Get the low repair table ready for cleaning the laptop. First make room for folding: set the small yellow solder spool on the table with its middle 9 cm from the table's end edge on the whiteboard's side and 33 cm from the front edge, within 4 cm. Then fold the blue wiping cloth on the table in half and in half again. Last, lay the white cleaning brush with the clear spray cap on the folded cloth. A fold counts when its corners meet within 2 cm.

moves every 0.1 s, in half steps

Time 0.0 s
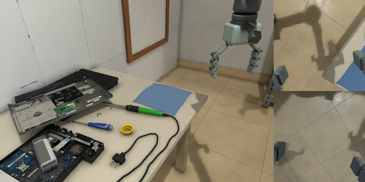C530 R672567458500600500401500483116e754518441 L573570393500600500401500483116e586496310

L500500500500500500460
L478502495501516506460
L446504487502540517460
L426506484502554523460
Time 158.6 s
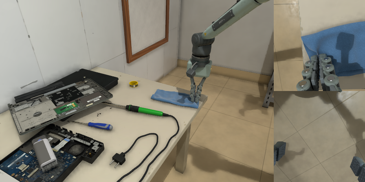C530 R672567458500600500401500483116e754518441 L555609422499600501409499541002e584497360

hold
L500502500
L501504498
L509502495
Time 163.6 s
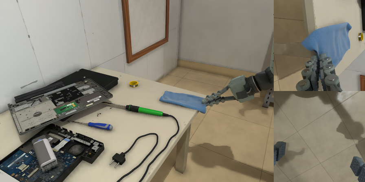C530 R672567458500600500401500483116e754518441 L566611416426559533447419525003e584501365

hold
hold
L493486502494500488500
L489470504489500476500e517432457
L489460504488500470500e530418460
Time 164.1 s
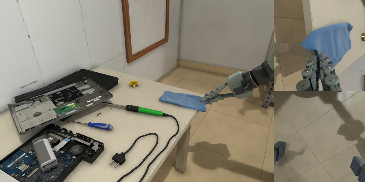C530 R672567458500600500401500483116e754518441 L565608417432566531440425528003e586494360

L489464504489500473500
L492476504493500484500
hold
L500500500
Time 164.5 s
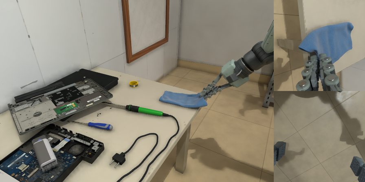C530 R672567458500600500401500483116e754518441 L563603417441576527431435532003e591484357

L502500501500500500500
hold
L500500500
L497500500500500497500
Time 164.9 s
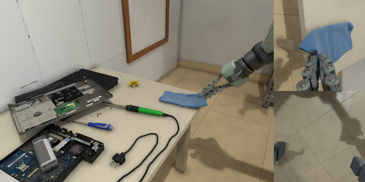C530 R672567458500600500401500483116e754518441 L563603418441576527430436532003e591484357

L483488505493500487500e513480493
L471474510486498476500e526462493
L465466515487498472500e528464497
L464466519489500473500e508486491
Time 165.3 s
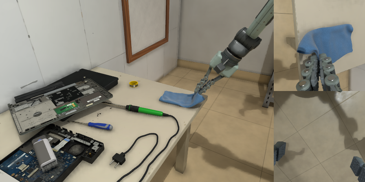C530 R672567458500600500401500483116e754518441 L558598419453586521422449535003e595478356

L460472521489500473500
L460480521489500473500
L458488520489500476500
L457492522489502478500
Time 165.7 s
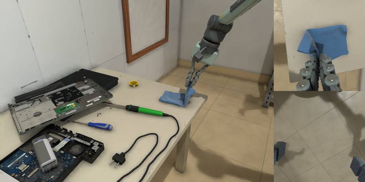C530 R672567458500600500401500483116e755518441 L547593425473596512413471539003e588486350

L455498520491502480500
L455504520493500484500
L458510520494500488500
L461514520496500492500
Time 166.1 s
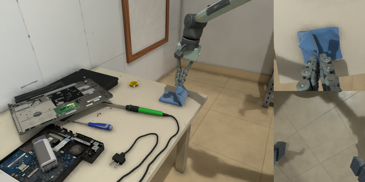C530 R672567458500600500401500483116e755518441 L538594429486599506410484541003e582498355

L461520520499500494500
L464522519500500497500
L463528517
L466526516
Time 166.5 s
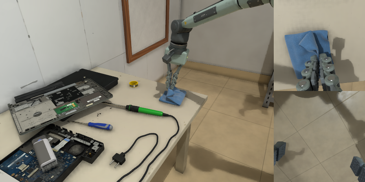C530 R672567458500600500401500483116e755518441 L530600433488599505410487541003e581506363

L478518511
hold
hold
hold
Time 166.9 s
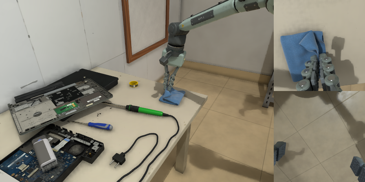C530 R672567458500600500401500483116e755518441 L528601434487599506410486541003e582509366

L495512503498500496500
L489524507496500492500
L491530505495500491500
L495524503496500492500e508530532
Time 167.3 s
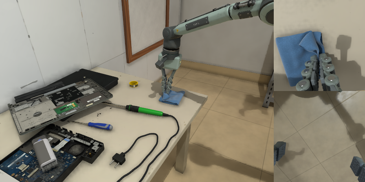C530 R672567458500600500401500483116e754518441 L526606435493600503409492541003e582515371

L497514503e506516518
Le502504507
hold
hold
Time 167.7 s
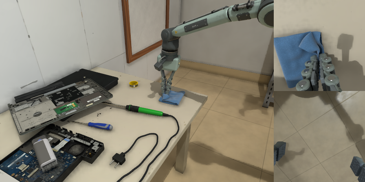C530 R672567458500600500401500483116e754518441 L526607435494600503409493541003e583516374

hold
L502500501502500501500
L503500500502500504511
L503500500
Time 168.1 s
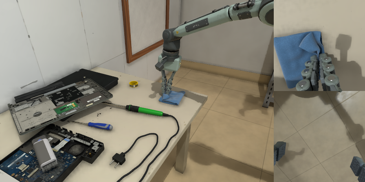C530 R672567458500600500401500483116e754518441 L526607435492600504409491541003e583515373

hold
hold
hold
hold
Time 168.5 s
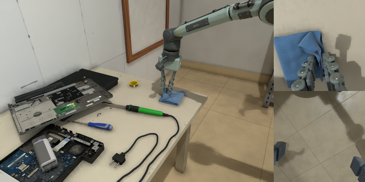C530 R672567458500600500401500483116e754518441 L527607435492600504409491541014e583515373

L497500500
L492500504502500501500
L487502507
L484502507502500504500e513498526
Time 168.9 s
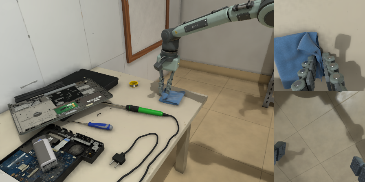C530 R672567458500600500401500483116e754518441 L524607436491600504409490541014e583516374

L484500507e522490533
L488494506502500504500e513492526
L494500501
hold
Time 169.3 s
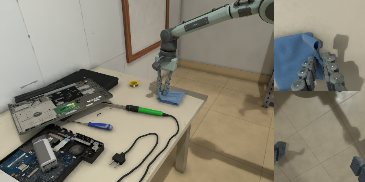C530 R672567458500600500401500483116e754518441 L522607437489599505410488541014e586515379

hold
hold
L500500500
hold
L502502501
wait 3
L498498493
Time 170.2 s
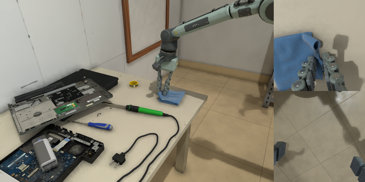C530 R672567458500600500401500483116e754518441 L523607437489599505410488541014e586515379

L496498489
L496500486
L494500488
L492498488e492502481
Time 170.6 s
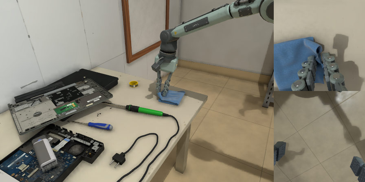C530 R672567458500600500401500483116e754518441 L522607435489599505410488541014e585514377

L492498488e491504482
L492500488e491506485
L492498491e493506487
L490500490500500503500
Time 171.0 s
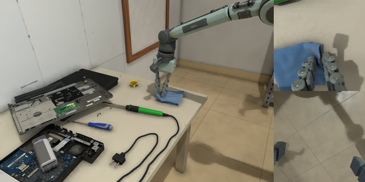C530 R672567458500600500401500483116e754518441 L520607432489599505410488541014e583515373

L488498493
L487498494
L488500496502500501500
L493500497
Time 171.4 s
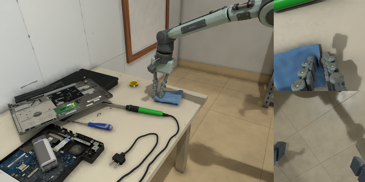C530 R672567458500600500401500483116e754518441 L517606431488599506410486541014e582516372

hold
hold
hold
L506502502
L510504503498500499500
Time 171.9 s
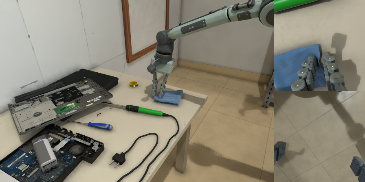C530 R672567458500600500401500483116e754518441 L517607431487599506410486541014e582515372

L512502504
L512502504498500499500
L515500504498500499500
L516502503497500497500
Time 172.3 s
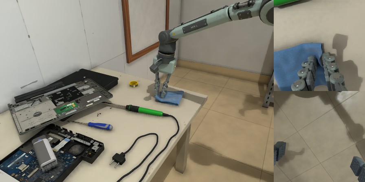C530 R672567458500600500401500483116e754518441 L520607432488599505410487541014e582515372

L516500505498500496500
L515500507
hold
L503500500
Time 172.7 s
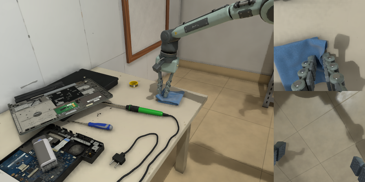C530 R672567458500600500401500483116e754518441 L523607433490599504409489541014e583514373

hold
hold
hold
L500500503500500500508
L499500504500500500517
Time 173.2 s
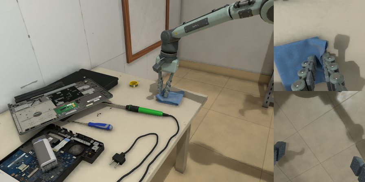C530 R672567458500600500401500483116e754518441 L523607433490599504409489541014e583514373

hold
L500498503
hold
hold
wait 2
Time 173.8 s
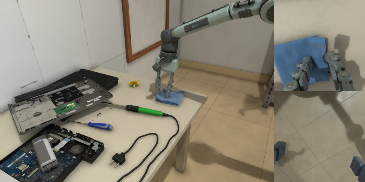C530 R672567458500600500401500483116e754518441 L523607433490599504409489541031e583514373

L500488500
L500474500503502503500
L503466503503504505500
L506470505502508504540
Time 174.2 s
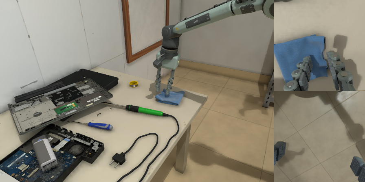C530 R672567458500600500401500483116e754518441 L523602434488599506410487542031e583510371

L510472510501518506540e505472494
L511476514501526508540
L518474522501534508540
L520478524501538508539
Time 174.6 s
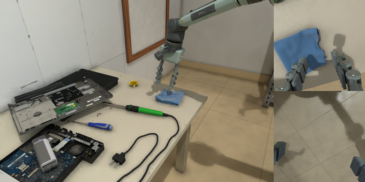C530 R672567458500600500401500483116e754518441 L525597436484598509418482555048e584505368

L518478525501538511500
L517480524501536508500
L511486514501522506500
hold
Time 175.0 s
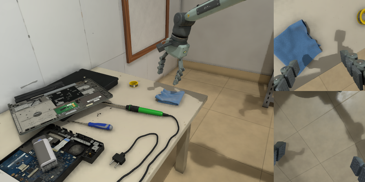C530 R672567458500600500401500483116e754518441 L529592441480597514438477575080e584502366

L500500500500502500500
hold
hold
hold
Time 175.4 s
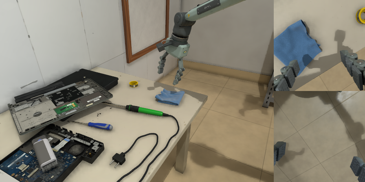C530 R672567458500600500401500483116e754518441 L529592441481597514439477576080e584502366

L475498467494504511470e503486490
L451494437487510523500
L441490427486512527500
L441492427486514527500
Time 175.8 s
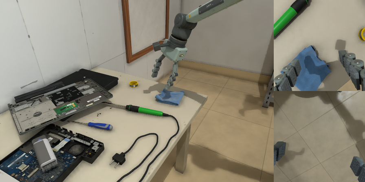C530 R672567458500600500401500483116e754518441 L519591428466594508449474582070e584498361

L442494425486514527500e505474475
L442492425485512529500
L441490427483512527500
L443492428483512527500
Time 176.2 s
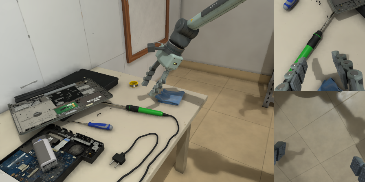C530 R672567458500600500401500483116e754518440 L506589412448585502463475590050e585493356

L443492428485512529500e513476500
L443490428486512527500e514478509
L443492428484512526500e513484516
L444496426485512524500e511492522
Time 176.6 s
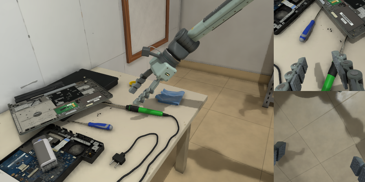C530 R672567458500600500401500483116e754518441 L494588396432573499477479595050e588489357

L442500425488510524500e506502521
L444504426488510521500e494514508
L444508429489508520500e479524478
L443510428489508520500
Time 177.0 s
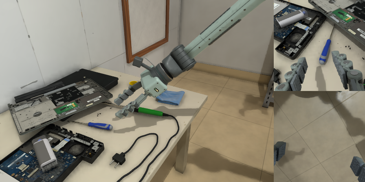C530 R672567458500600500401500483116e754518441 L481589380421562499487484598050e586491357

L444512426489508520500
L443508428489508520500
L443508428489510520500
L441510427489510520500
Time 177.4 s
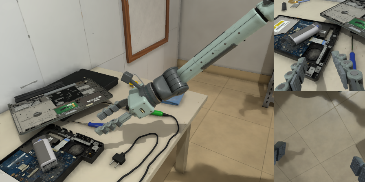C530 R672567458500600500401500483116e755518441 L468591364413550501496491600050e580500343

L443512428492508519500
L445510428492508519500
L445510428489510520500
L447508432491508518500
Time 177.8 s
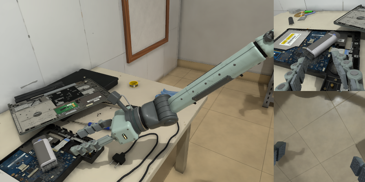C530 R672567458500600500401500483116e755518441 L456593348408538504503498600050e576513330

L469506459494504511500
L490500487
hold
L498498499499500502500
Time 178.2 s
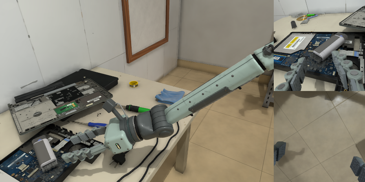C530 R672567458500600500401500483116e754518441 L454594344406535504504500600050e575518328

hold
L500500500
L497500500500500500460
L487504500502500501460
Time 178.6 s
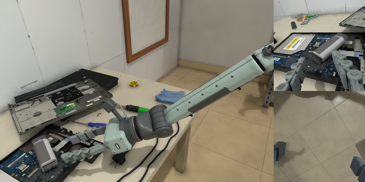C530 R672567458500600500401500483116e754518441 L453594344406535504505500600050e575518328

L473508501502498504460
L466510501501498506500
L464508499501500506465
L466506501501500506500
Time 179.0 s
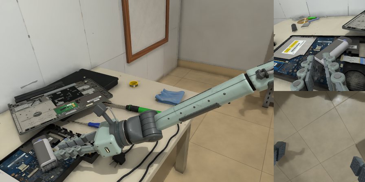C530 R672567458500600500401500483116e755518441 L445596344405531504504500600010e574529326

L466508501
L466512501500500503500
L468514498500500503500
L474516497500500503500
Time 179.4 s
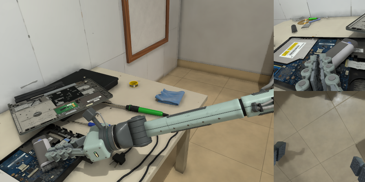C530 R672567458500600500401500483116e755518441 L439598344405530503503500600004e575547327

L485516503
L495514506
hold
hold
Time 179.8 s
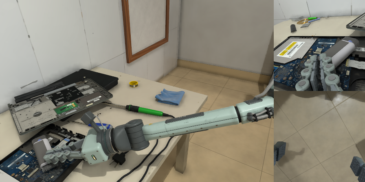C530 R672567458500600500401500483116e754518441 L437600344404529503503500600004e576556334

hold
L499500502
hold
L500502500
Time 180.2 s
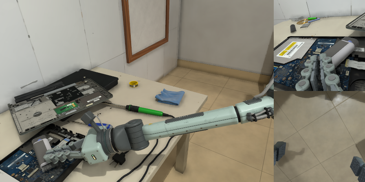C530 R672567458500600500401500483116e754518441 L437600344404529503503500600004e576556335

L500504500
hold
L502506501
L506506502500496500500
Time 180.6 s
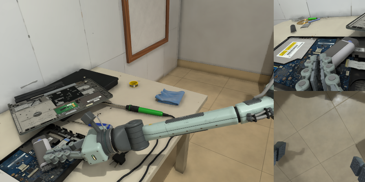C530 R672567458500600500401500483116e754518441 L437601344404529503503500600004e577557335

L513506506500488500500
L519506508500484497500
L521506509500482497500
L518506509498482499500
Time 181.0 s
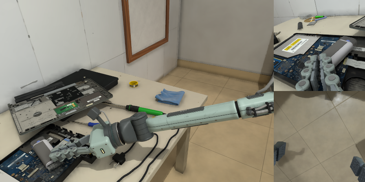C530 R672567458500600500401500483116e754518441 L441601346405528491490500600003e575551330

L514506511498484499500
L511506512500484497500
L511506512501484498500
L510506513501484498500
